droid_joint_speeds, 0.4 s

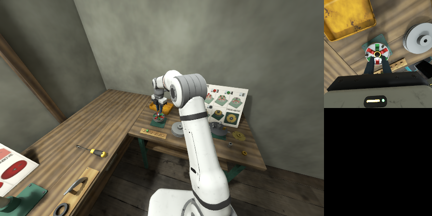R joints -21 37 81 0 63 59, 637 216 127, 0 -1 -100, -62 -78 0, 21. Torso joints 380. Base. Camera 9 155 662, 77 5 -63, 7 -100 0

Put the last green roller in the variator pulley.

[-0.21, -0.21, 0.40, 0.02, -0.20, -0.19, 0.81, 0.000, 0.000, 0.000, 0.000]
